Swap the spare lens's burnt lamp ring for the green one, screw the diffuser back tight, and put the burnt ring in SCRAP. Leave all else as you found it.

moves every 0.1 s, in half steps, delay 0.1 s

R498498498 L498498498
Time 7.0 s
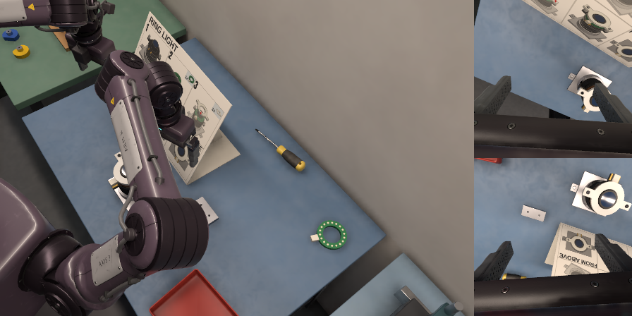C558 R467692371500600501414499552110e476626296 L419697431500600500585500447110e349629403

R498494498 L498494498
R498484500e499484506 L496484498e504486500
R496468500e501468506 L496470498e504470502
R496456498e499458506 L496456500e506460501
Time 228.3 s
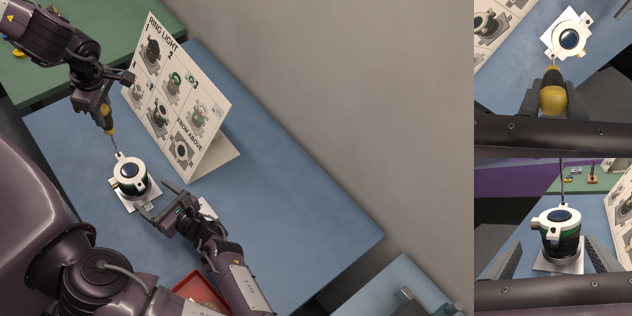C558 R449735368427521565567499575084e516674262 L425696397500600500485500401029e355611419

L498498498500398500500e502504504
L498500498500424498500
L498500498500456498500
L496504500498480500500
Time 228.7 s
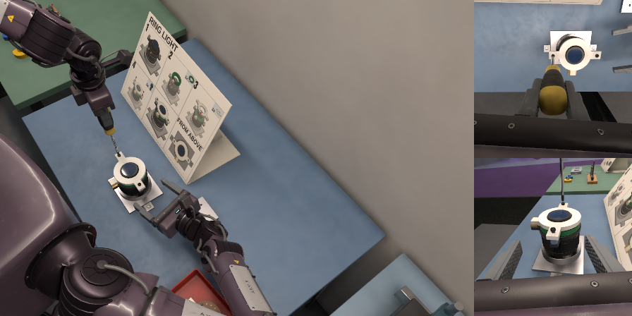C558 R449735368427521565567499575084e516674262 L426696397500600500554500416029e355611419

L496508500
L498512500500498500500
L498512498
L498510498
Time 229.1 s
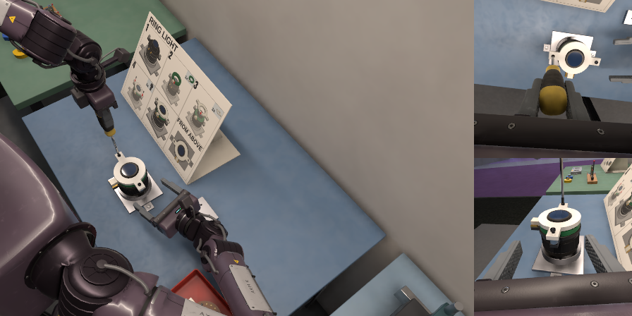C558 R449735368427521565567499575084e516674262 L426698397500600500562500421029e356612420

hold
hold
L498510500498520500500
L498510500498540498500e500496498
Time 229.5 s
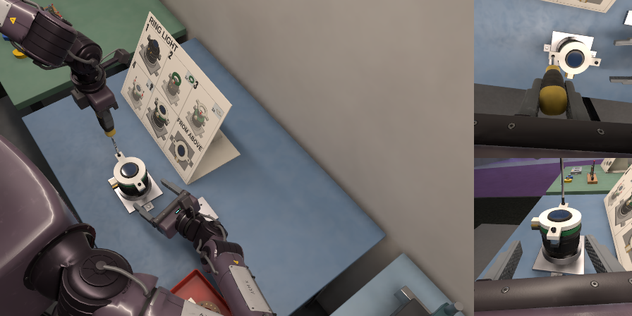C558 R449735368427521565567499575084e516674262 L426698397499600500562501422029e356612420

L498510500498562498500e498494496
L498510498500578498500e500496496
L498508498500586498500e498498496
L498508500498588498500e496496496
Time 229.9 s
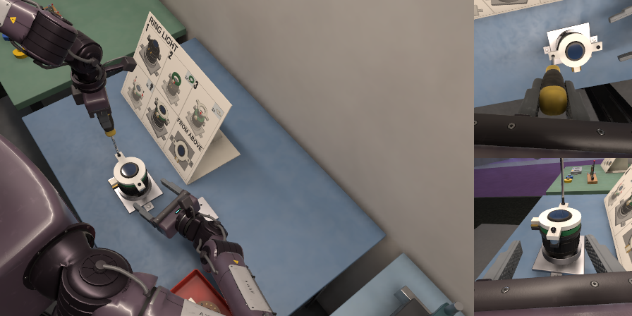C558 R449736368427521565567499575084e516674263 L426698397499600500524501403029e356610418

L498508500498588498500
L496508498500588498500
L496508498500588498500
L498508498500588500500e501492494
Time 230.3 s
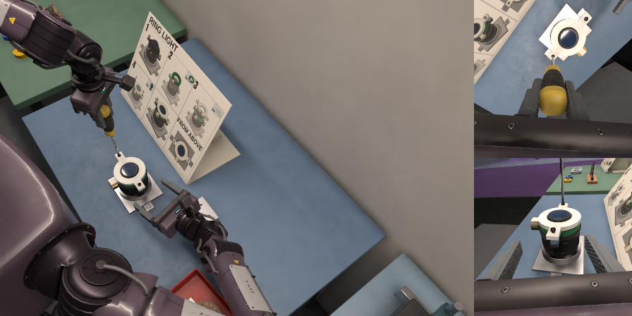C558 R449735368427521565567499575084e516674262 L426698397500600501453500412029e355609417

L498508498500588500500e501488490
L496508498498588500500e499494494
L496508498498588500500e500496496
L496508498498588498500e501506506
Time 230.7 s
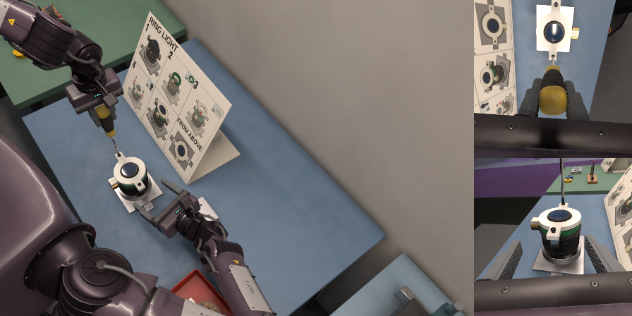C558 R449735368427521565567499575084e516674262 L426698398500600501412500452029e355606415

L496508498498588498500e503512512
L498508498498586500500e503508506
L498508498498570500500e504502502
L498508498498550500500e502500500
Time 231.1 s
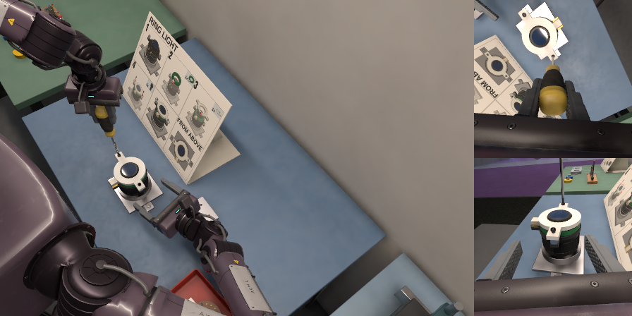C558 R449736368427521565567499575084e516674262 L426698398500600501402500521029e355606415

L496508498498528498500
L496508498
hold
L498508498498502500500
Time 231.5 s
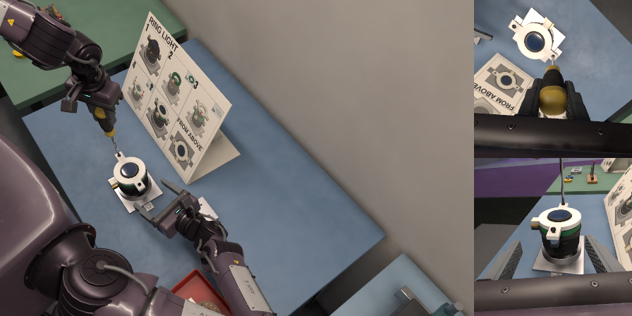C558 R449735368427521565567499575084e516674262 L426698398500600501407500537029e355606415

hold
L498508498498504500500
L498508498498516498500
L498508498498534498500
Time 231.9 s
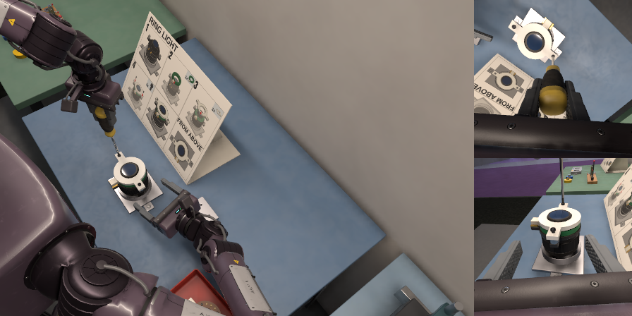C558 R449735368427521565567499575084e516674262 L426698398500600500408500539029e355606414

L498510498498554498500
L496510498498568498500e503514514
L496510500498574498500e501514512
L498510500498576500500
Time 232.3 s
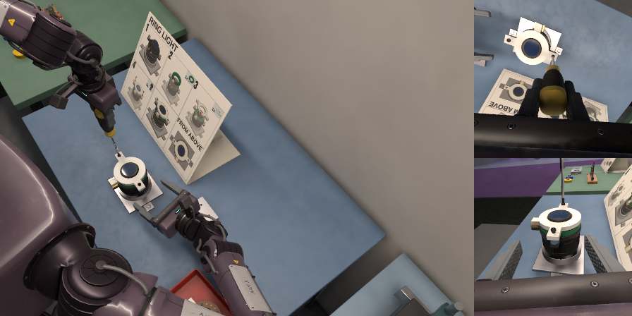C558 R449735368427521565567499575084e516674262 L426698398500600501427500568029e355606415

L498510498498576500500
L496508498500574498500
L496508498500562498500
L496508500498544498500e501516514
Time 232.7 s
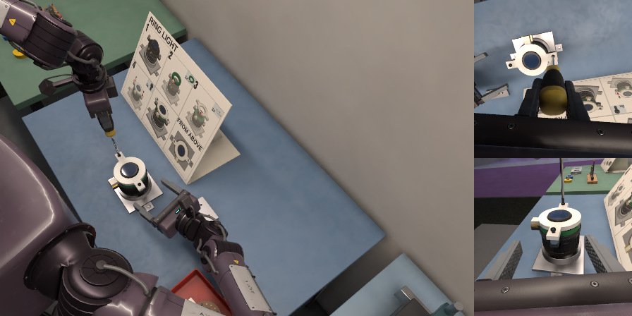C558 R449735368427521565567499575084e516674262 L426698397500600500474500597029e355606415

L496508500498524500500e504518517
hold
hold
L496508498500502498500
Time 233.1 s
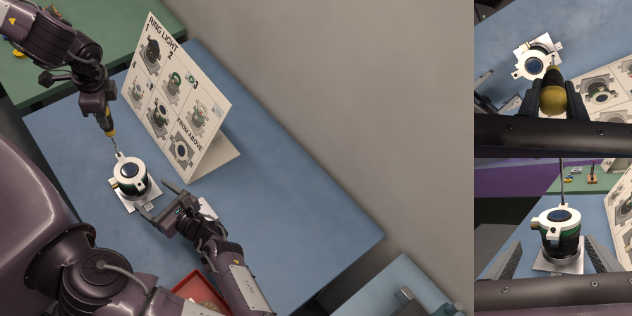C558 R449735368427521565567499575084e516674262 L426698398500600500494500600029e355608416

hold
hold
L498508500498518500500
L498508500498540500500
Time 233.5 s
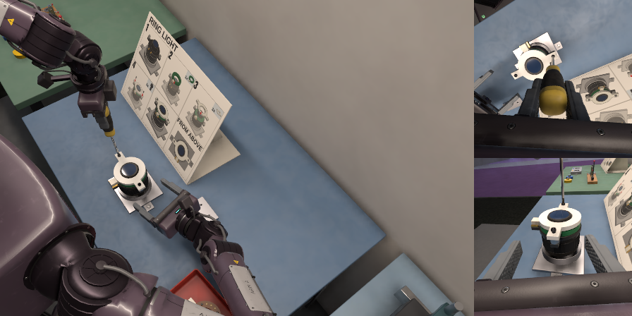C558 R449735368427521565567499575084e516674262 L426698397500600500496500600029e355608416

L498508498500560500500
L496508498500576498500
L496508498500584498500e501494494
L496508500498584500500e502500500
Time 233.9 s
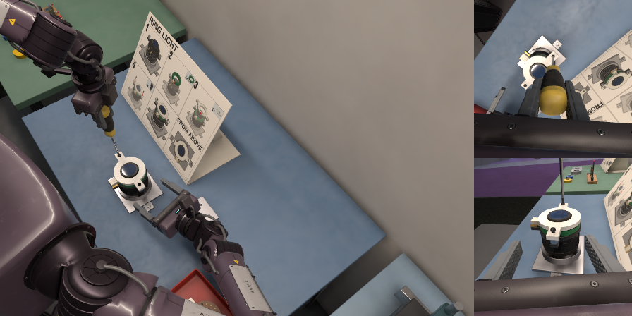C558 R449735368427521565567499575084e516674262 L426698397500600500535500594029e355607415

L498508500498570500500e503512512
L498508500498550500500
L498508500500526498500
L496508500500510498500
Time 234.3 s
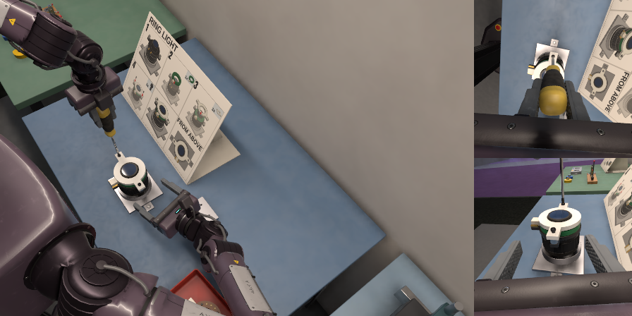C558 R449735368427521565567499575084e516674262 L426698397499600500578501563029e355607415

hold
hold
L496504500
L496500498
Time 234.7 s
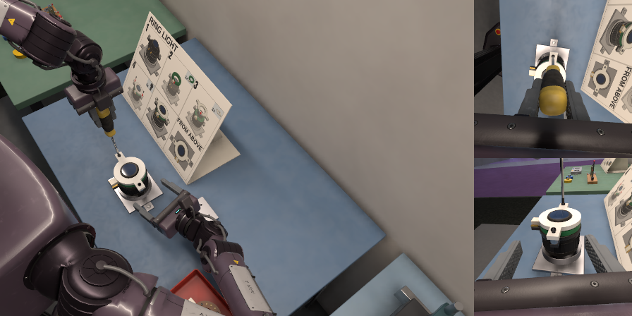C558 R449735368427521565567499575084e516674262 L426698397500600500579500562029e355607415

L496494498
L496490498500498500500
L496490498500492500500
L498494498500480500500
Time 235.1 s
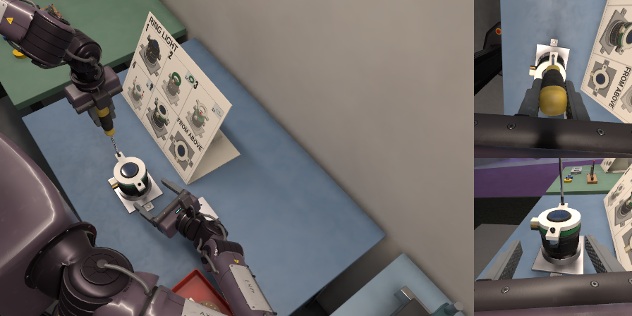C558 R449735368427521565567499575084e516674262 L426697397500600500577500564029e354607415

L498498500500448500500
L498500500500418500500
L498500500500406498500e503508508
L500498500500404498500
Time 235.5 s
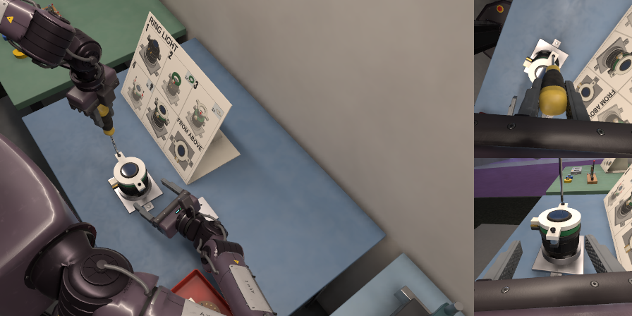C558 R449735368427521565567499575084e516674262 L426697397500600500542500591029e355608417

L498498500500404500500
L498500498500402500500e507510507
L498500498500402500500
L496498498500404500500
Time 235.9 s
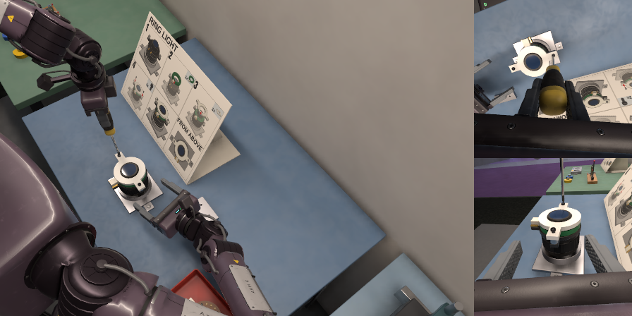C558 R449736368427521565567499575084e516674262 L426697397501600500470500595029e355610418

L496498500500404500500e500496498
L496498500500402500500e501486490
L498498498500402500500
L498498500500404500500e504506504
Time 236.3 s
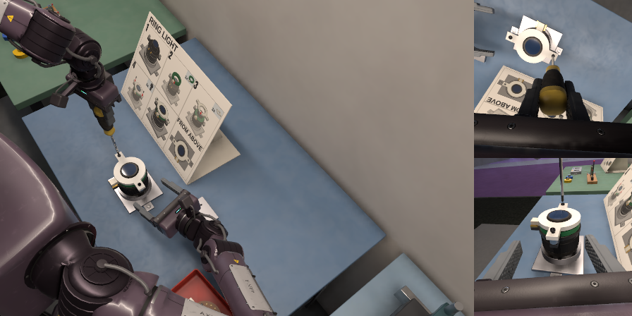C558 R449735368427521565567499575084e516674262 L426696398500600500414500551029e355610418

L498498502500402500500
L498498500500402500500e500498498
L496500498500404500500e501490492
L496500498500408500500
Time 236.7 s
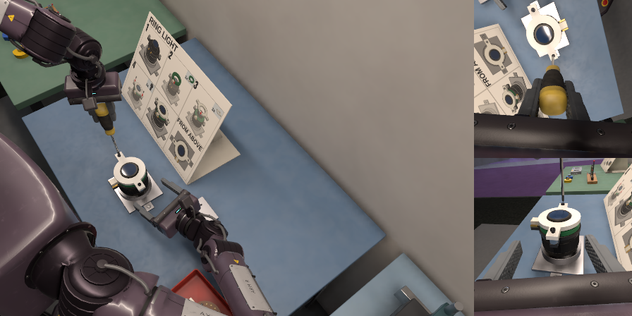C558 R449735369427521565567499575084e516674262 L426696398500600500402500479029e355611419

L496498498500432500500
L498500500500460500500e502502502
L498504500500482500500
L498508498500494500500
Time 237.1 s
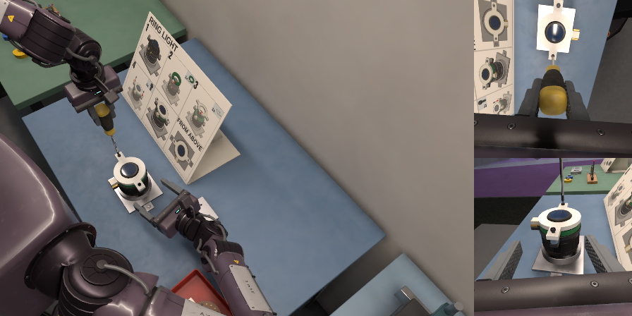C558 R449736368427521565567499575084e516674262 L426697398500600500420500439029e355611419

L498512498
L496512500
L496510500
hold
